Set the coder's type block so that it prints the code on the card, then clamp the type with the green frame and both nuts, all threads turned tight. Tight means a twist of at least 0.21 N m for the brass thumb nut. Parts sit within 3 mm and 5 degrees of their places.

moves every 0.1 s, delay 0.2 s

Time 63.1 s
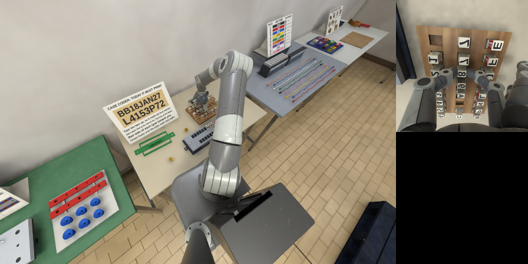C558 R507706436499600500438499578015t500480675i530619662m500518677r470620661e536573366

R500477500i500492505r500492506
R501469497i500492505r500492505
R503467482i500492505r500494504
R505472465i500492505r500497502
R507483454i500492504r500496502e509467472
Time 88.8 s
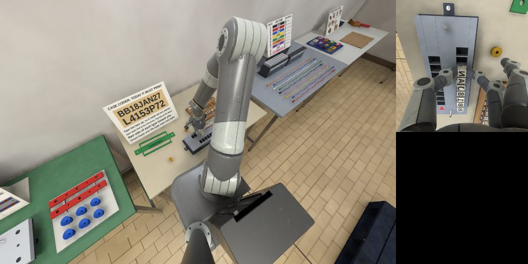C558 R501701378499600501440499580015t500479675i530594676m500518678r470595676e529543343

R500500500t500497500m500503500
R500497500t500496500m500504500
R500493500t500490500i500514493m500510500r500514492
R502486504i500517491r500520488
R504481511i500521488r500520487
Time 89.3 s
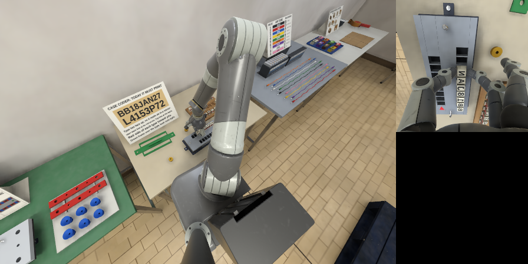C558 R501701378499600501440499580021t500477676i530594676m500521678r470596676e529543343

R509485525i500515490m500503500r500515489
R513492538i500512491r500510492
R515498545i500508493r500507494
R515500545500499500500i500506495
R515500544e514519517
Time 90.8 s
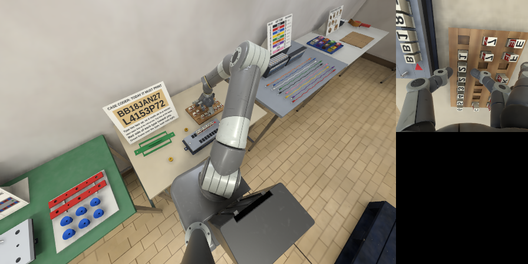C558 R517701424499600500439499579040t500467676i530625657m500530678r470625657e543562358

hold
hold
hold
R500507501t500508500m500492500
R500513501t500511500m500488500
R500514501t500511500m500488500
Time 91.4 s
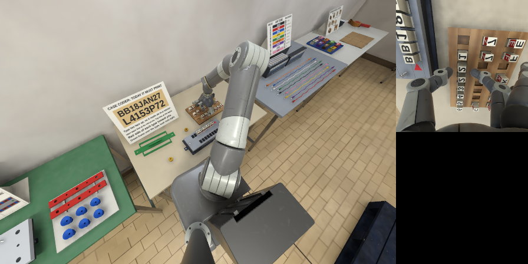C558 R517701424499600501439499579040t500467676i530625657m500530678r470625657e543562358

R500510500t500508500m500493500
R500504500t500503499i500498501m500495498r500499501
Rt500505498i500493506m500490496r500496504
Rt500508497i500493506m500485494r500492507
Ri500492506m500487495r500491507
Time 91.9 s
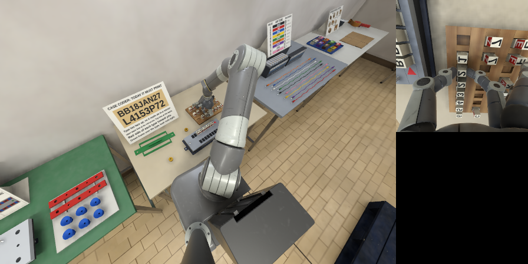C558 R517706425499600501439499579017t500478676i530624657m500519678r470625657e543566361

R500495499t500509497i500492506r500492507
R500488499i500492506r500492506
R500478500i500492505r500492505
R499471498i500492505r500492505
R494468487i500492505r500494504
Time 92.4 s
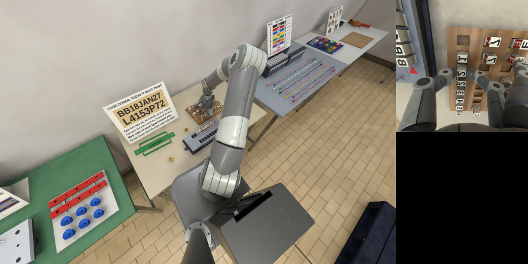C558 R517704425499600501439499579015t500479675i530613666m500517677r470613666e543564359

R489471473i500492505r500493504
R485481463i500492504e495474478
R483493457e493478481
R481499455i500495502r500497502e490481482
R481500455i500496502r500497501e488482483
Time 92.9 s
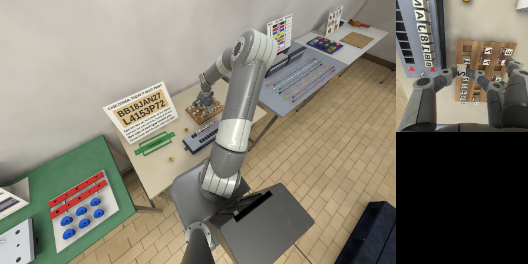C558 R513689414499600502439498579015t500479675i530600674m500517677r470602673e541551349

R481499455e488483483
R482500455e487484484
R482502455r500497501e486487485
R483504457e486490488
R487512469499500500500
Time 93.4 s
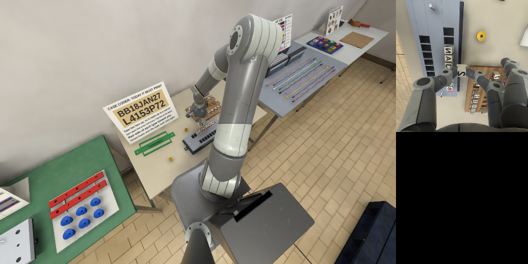C558 R502689389499600502439498579015t500479675i530594677m500517677r470598675e534540339

R493518483
R497516493
R499509498
R500504499
hold
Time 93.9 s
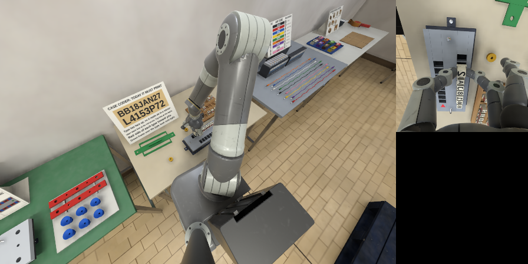C558 R497696374499600501439499579015t500479675i530594677m500517677r470595676e527539338

hold
hold
hold
R500501501
R500503501
R500505501
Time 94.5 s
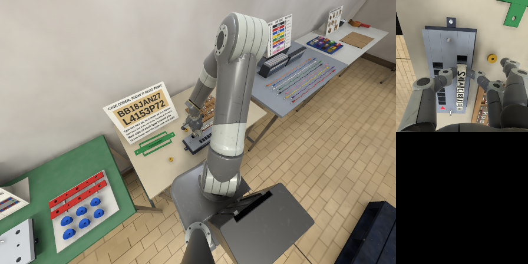C558 R497697374499600501439499579015t500479675i530594677m500517677r470595676e527540339

R500505500
R500504500
R500504500
R500505500
R500504500
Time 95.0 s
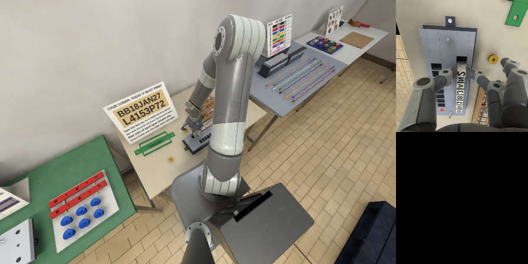C558 R497699374499600501439499579015t500479675i530594677m500517677r470595676e526541341

R500502500
hold
hold
R500500500t500507498m500491497
R500501500t500502499m500497499
Rt500499500m500501500
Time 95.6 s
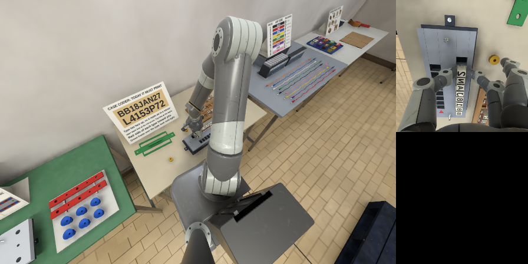C558 R497701375499600501439499579015t500479675i530594677m500517677r470595676e525542342

R500499500t500498500m500502500
R500496500t500497500m500503500
R500493500t500496500m500504500
R500486505t500491500i500515492m500510500r500514492
R499482513i500520489r500517491
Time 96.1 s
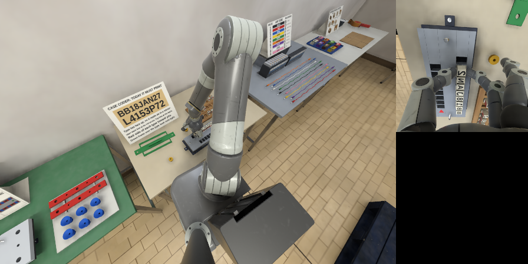C558 R497700375499600501439499579021t500476675i530594677m500520678r470595676e526542342

R499486528i500520488m500507500r500517490
R498493543i500516489r500515490
R498497550i500511491r500513490
R498499550i500508493
R498500549e506522522
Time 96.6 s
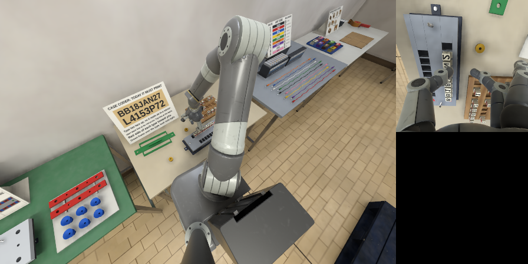C558 R496693389499600501439499579039t500468675i530619662m500530678r470617663e530542342

R498501550i500505496r500502498
R498504550
R497508547r500501499
R498513536
R499516524
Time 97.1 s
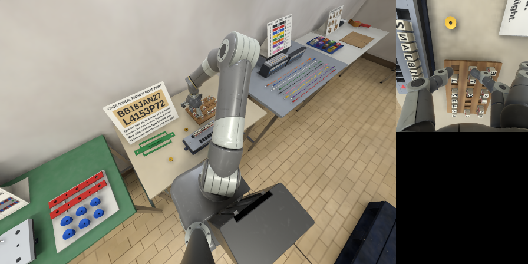C558 R495694414499600500439500579039t500468675i530623658m500530678r470624658e532555355

R500514512
R500509503
R500504500
hold
hold
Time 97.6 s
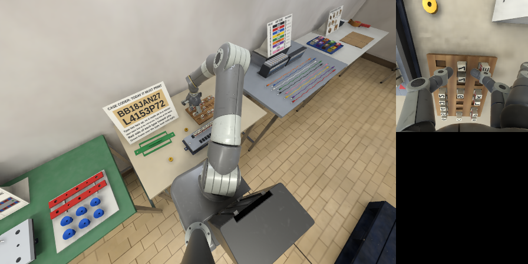C558 R494701426499600500439500579039t500468675i530625657m500530678r470624657e530565362

R499507499t500508500m500492500
R498513498t500511500m500489500
R498513499t500511500m500489500
R500509500
R500505500t500502500i500498501m500496499r500499501
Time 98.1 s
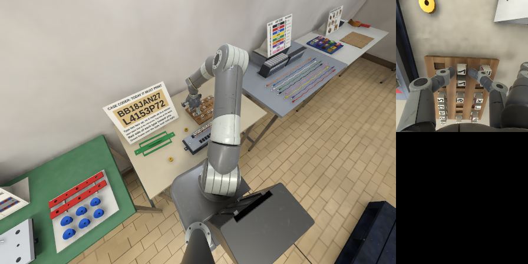C558 R493705426499600501439499579024t500475676i530625657m500523678r470624657e529567363

Rt500505498i500495504m500491497r500493506
Rt500508497i500493506m500486495
R500499499i500492506r500492506
R500494499t500509497i500492506m500487495r500492506
R500488500i500492506r500492506
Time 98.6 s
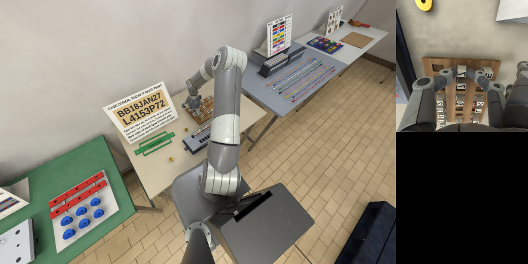C558 R493707426499600501439499579016t500479675i530621660m500518677r470620661e529568364

R500478500i500492505r500492505
R500470498i500492505r500492505e505483488
R500468485i500492505r500492505e506476482
R500472470i500492505r500492505e504470477
R499482459i500492505r500492504e502470475
